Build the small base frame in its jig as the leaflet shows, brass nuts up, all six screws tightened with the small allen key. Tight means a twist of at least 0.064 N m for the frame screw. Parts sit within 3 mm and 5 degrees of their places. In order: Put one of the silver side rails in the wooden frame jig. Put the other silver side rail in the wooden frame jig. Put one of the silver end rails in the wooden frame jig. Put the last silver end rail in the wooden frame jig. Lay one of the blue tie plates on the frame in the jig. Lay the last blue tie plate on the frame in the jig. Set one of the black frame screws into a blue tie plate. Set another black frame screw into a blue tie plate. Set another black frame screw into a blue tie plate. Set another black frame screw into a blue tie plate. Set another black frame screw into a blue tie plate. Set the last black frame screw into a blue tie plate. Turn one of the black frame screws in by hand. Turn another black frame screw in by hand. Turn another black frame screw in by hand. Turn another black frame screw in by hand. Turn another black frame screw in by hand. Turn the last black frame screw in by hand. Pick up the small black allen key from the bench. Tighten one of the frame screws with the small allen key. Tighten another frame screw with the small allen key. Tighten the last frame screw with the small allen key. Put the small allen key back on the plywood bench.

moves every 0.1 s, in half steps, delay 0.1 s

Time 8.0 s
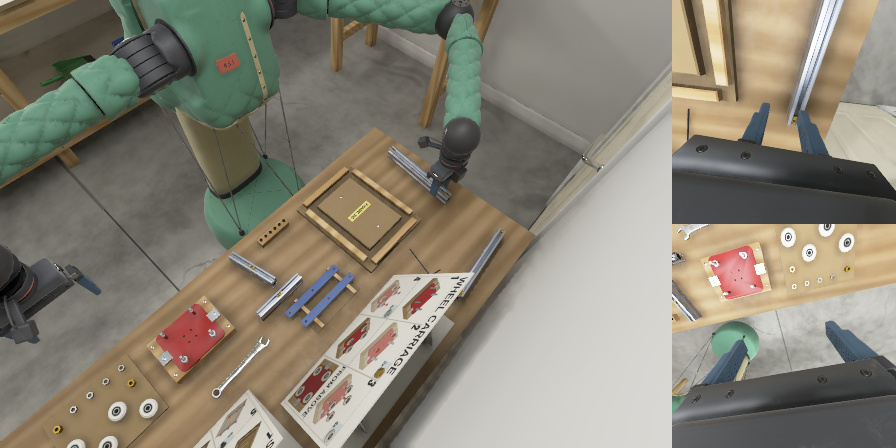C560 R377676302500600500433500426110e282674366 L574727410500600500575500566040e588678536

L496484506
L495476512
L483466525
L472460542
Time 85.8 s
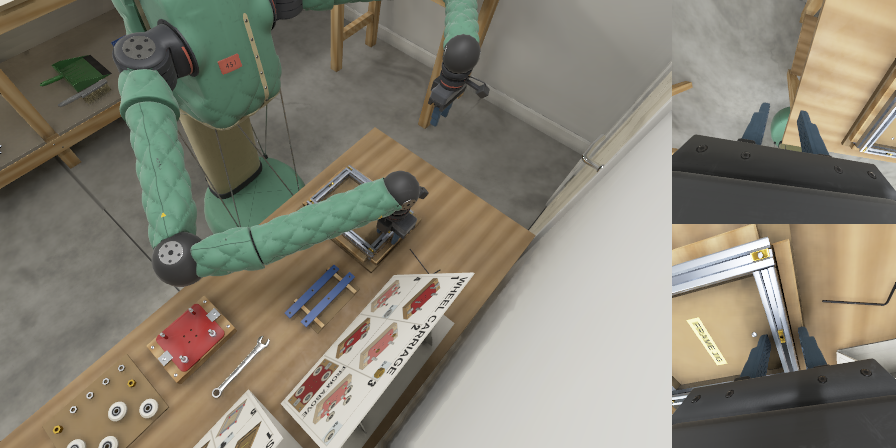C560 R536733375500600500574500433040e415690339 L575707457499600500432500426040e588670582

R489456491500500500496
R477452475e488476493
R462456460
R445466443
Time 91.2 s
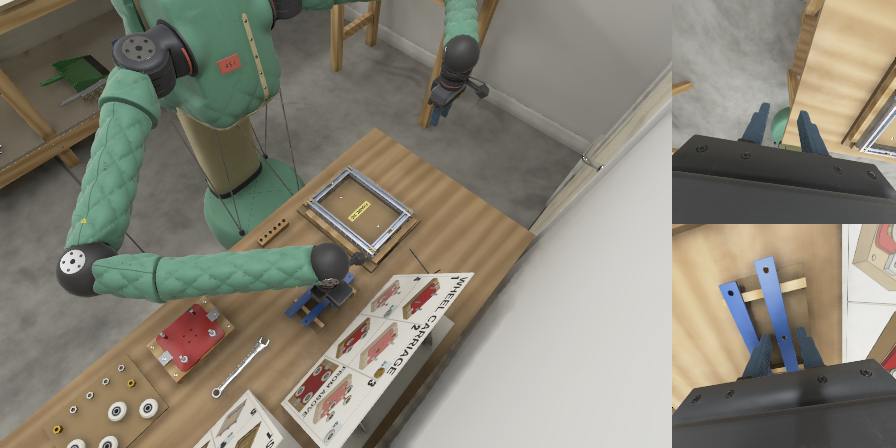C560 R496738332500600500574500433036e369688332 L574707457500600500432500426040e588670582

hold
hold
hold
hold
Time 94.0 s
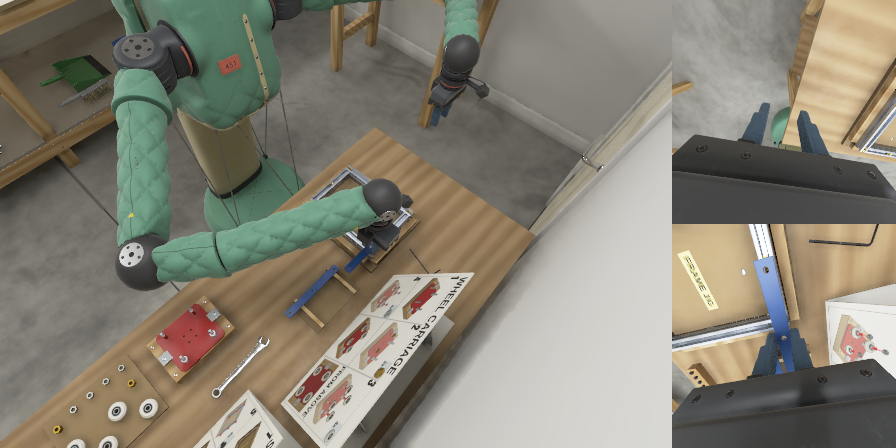C560 R524722362499600500574500433019e400684334 L575707457500600500432500426040e588670582

R560506573e584506526
R543506554e561508521
R528508537
R513508517
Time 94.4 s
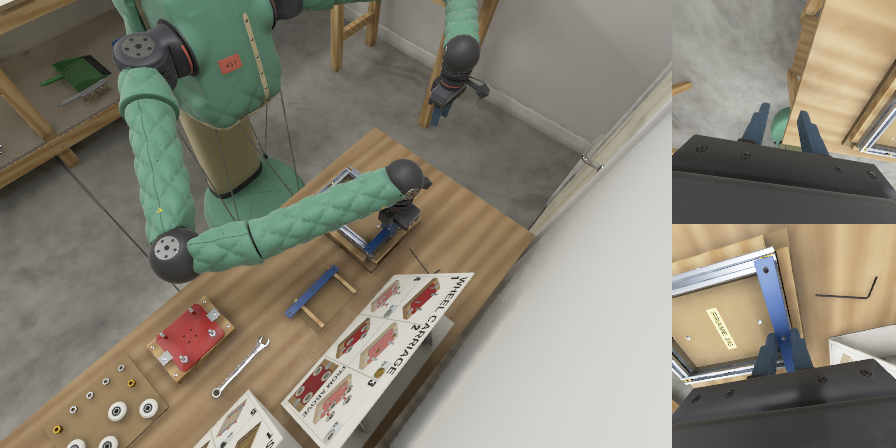C560 R536723376500600500574500432019e415685338 L575707458499600500432500426040e588670582

R502510506
R498508500
hold
hold
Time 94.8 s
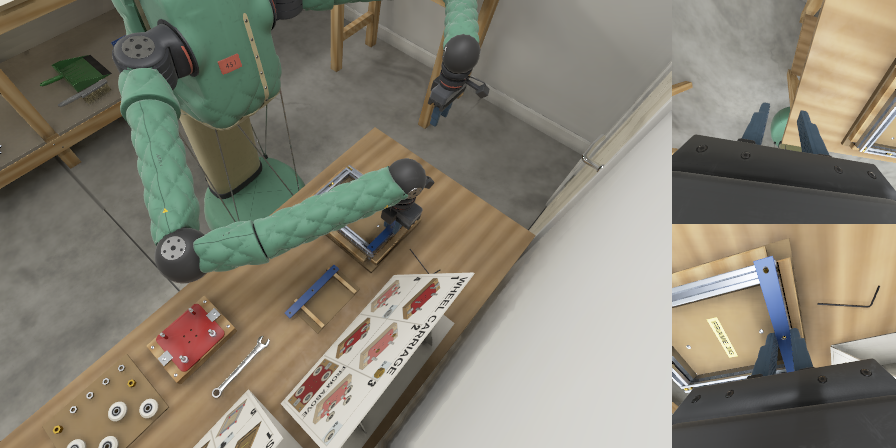C560 R538726377500600500574500432019e418686339 L574707457500600500432500426040e588670582

hold
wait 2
R494498498
hold
R496498498
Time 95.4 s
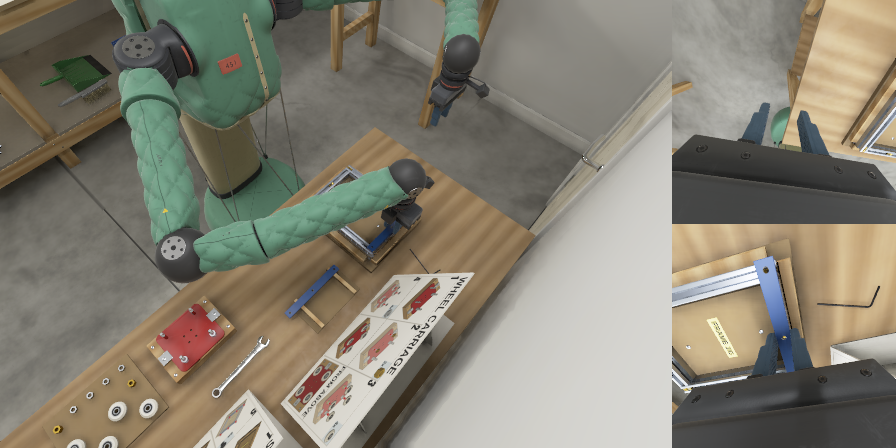C560 R537726377500600500574500433019e418686339 L575707457499600500432500426040e588670582

hold
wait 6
R498500500
R498502498
R496504498
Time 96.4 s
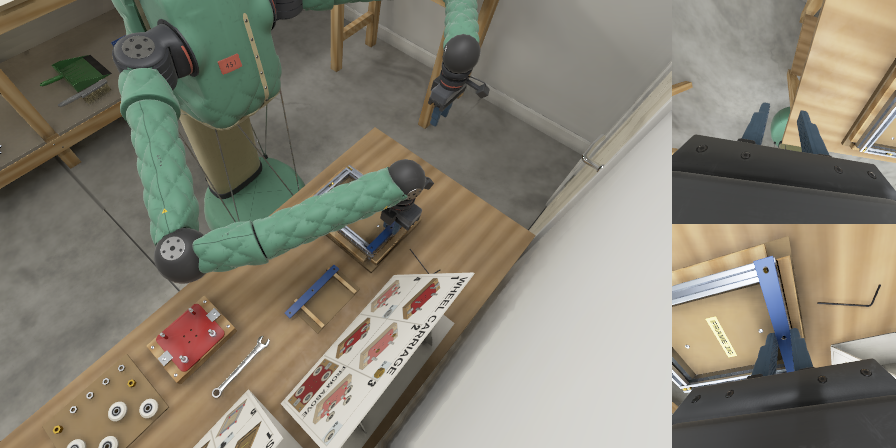C560 R537726377500600500574500432019e418686339 L575707457499600500432500426040e588670582

R496506500
R498506500
R498504500
R498502500
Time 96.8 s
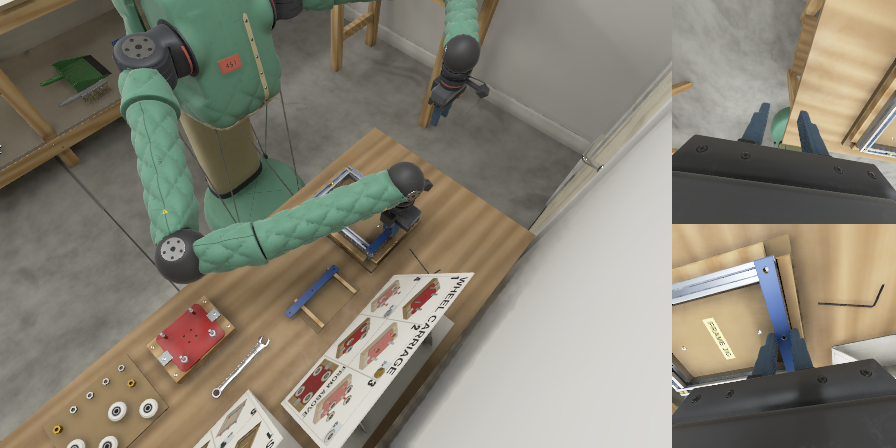C560 R537728377500600500574500433019e417687339 L575707457500600500432500426040e588670582

R496502500
hold
hold
hold
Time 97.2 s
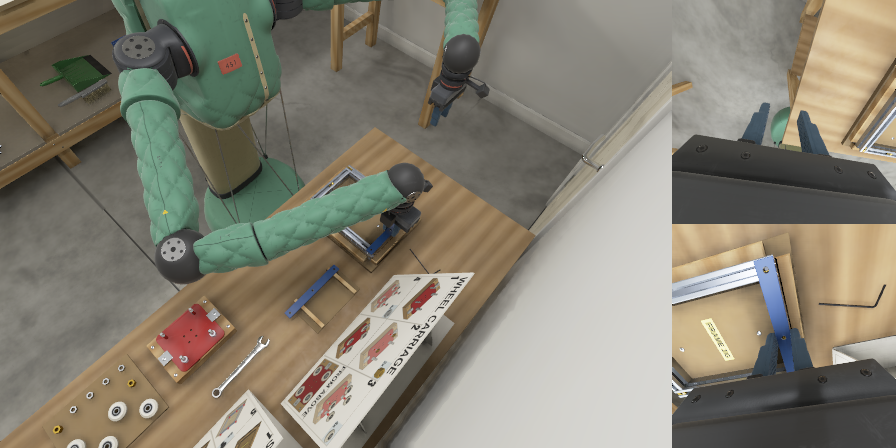C560 R537729377500600500574500433019e417688339 L575707457500600500432500426040e588670582

R498498500500500500517
hold
hold
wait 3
R496494500
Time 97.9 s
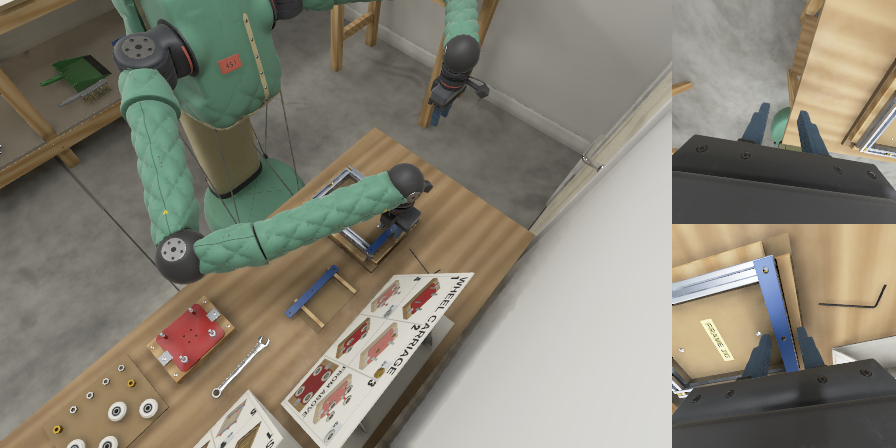C560 R537729377500600500574500433036e417688339 L575707457499600500432500426040e588670582

R496490500
R496484498
R492476494
R477472483
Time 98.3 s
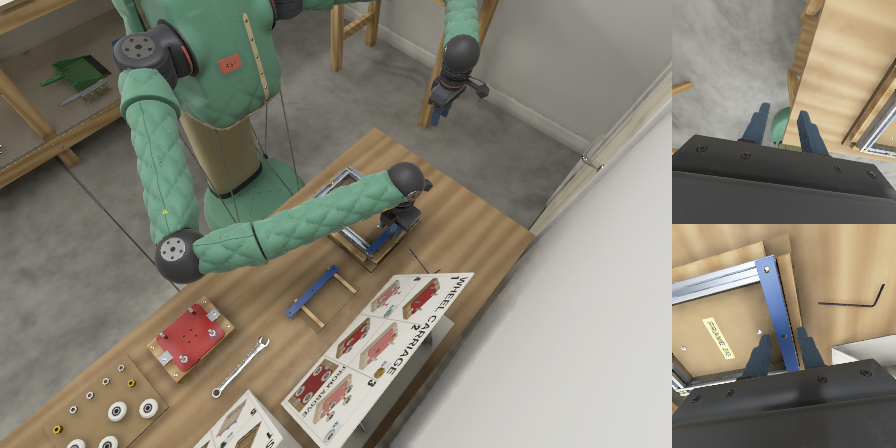C560 R537727377500600500574500433036e417687339 L575707457499600500432500426040e588670582

R458472470
R439474453e443490481
R423478440e425490478
R414482433e415494479
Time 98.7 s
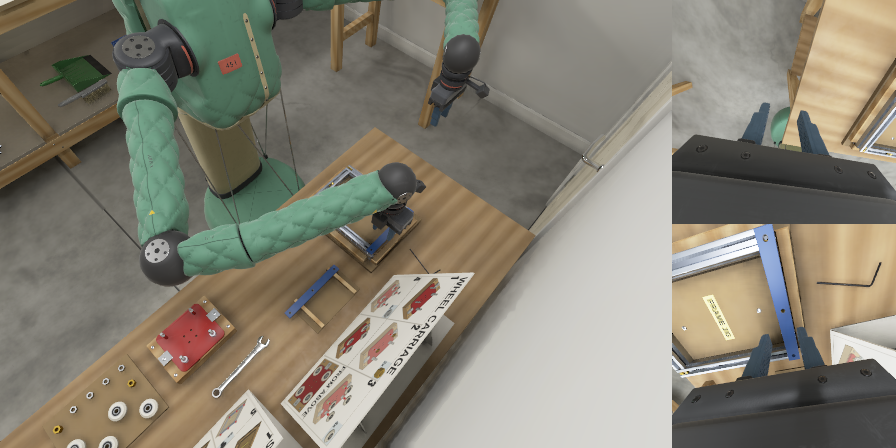C560 R529722371500600500574500433036e409685336 L575707457499600500432500426040e588670581

R412486431
R412490429
R412496431
R410502429
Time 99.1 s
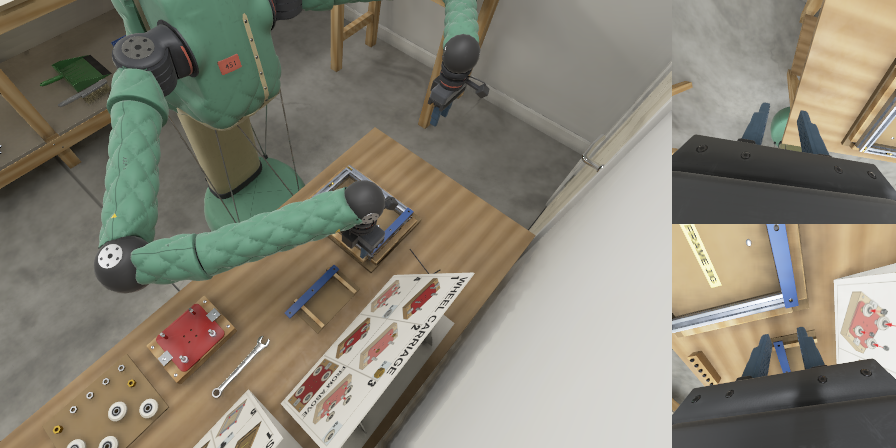C560 R511720356500600500574500433036e388683332 L574707457500600500432500426040e588670582

R408508427e412502497
R414510433e420500500
R421510438e426498502
R431512448
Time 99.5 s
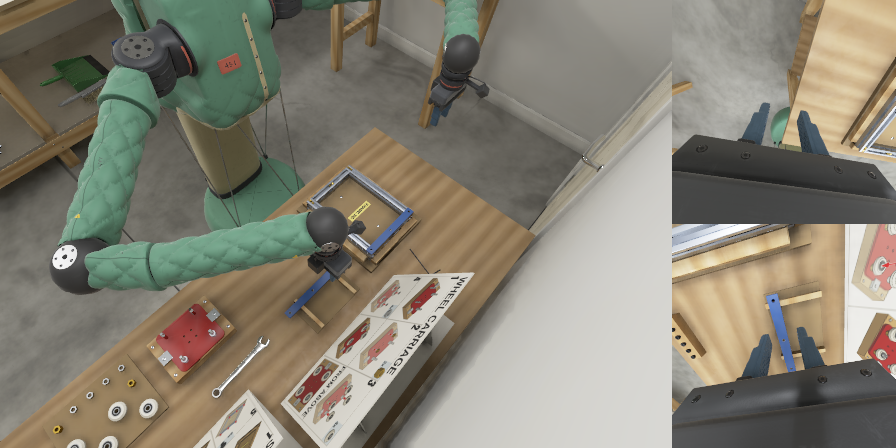C560 R493721341500600500574500433036e368683331 L574707457500600500432500426040e588670582

R450512461
R471510478
R488510493
R496506500
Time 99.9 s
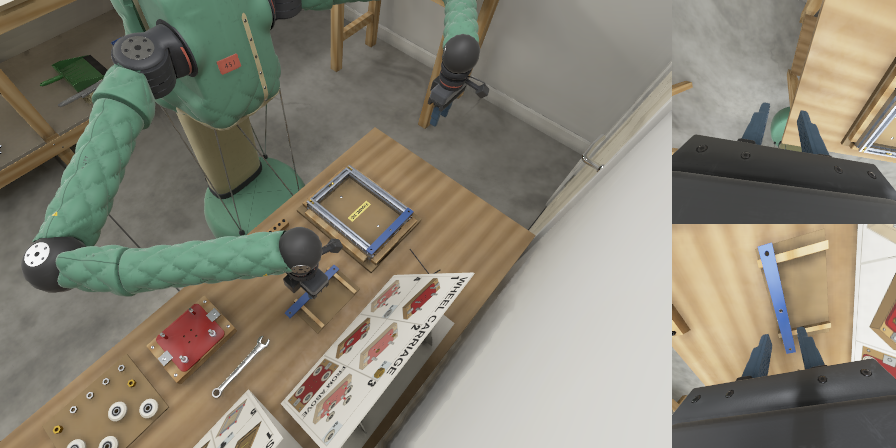C560 R482724332500600500574500433036e356683332 L574707457500600500432500426040e588670582

R500502502
hold
R498498502
hold
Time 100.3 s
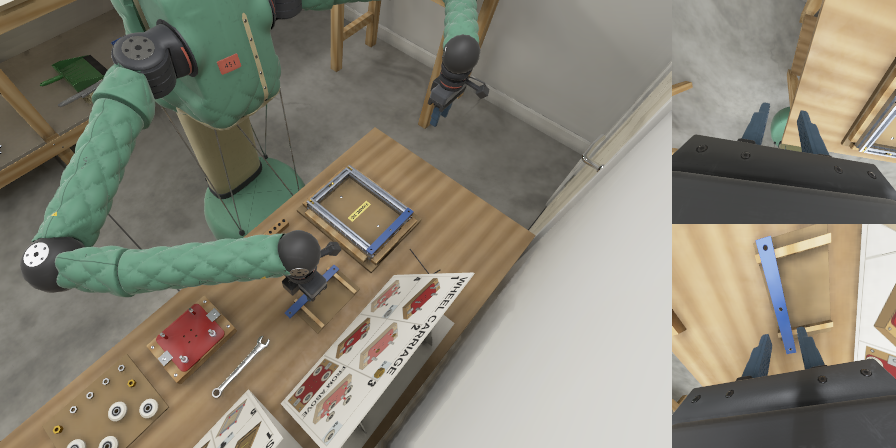C560 R481726332500600500574500433036e355683333 L574707457500600500432500426040e588670582

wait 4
R502496504
hold
hold
hold
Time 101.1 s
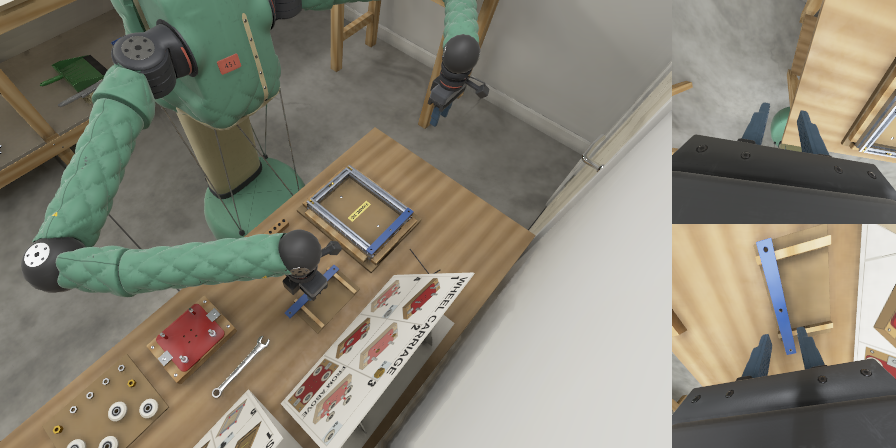C560 R482726332500600500574500433036e356683332 L574707457500600500432500426040e588670582

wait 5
R505504510
R511512517
R517520523
R519524521
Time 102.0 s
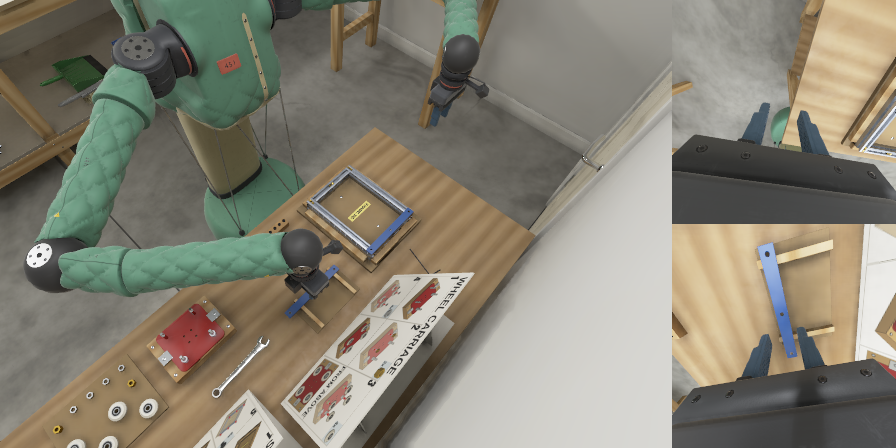C560 R483727334500600500574500433036e357684332 L574707457500600500432500426040e588670582

R513522517
R505514510
hold
R498500502
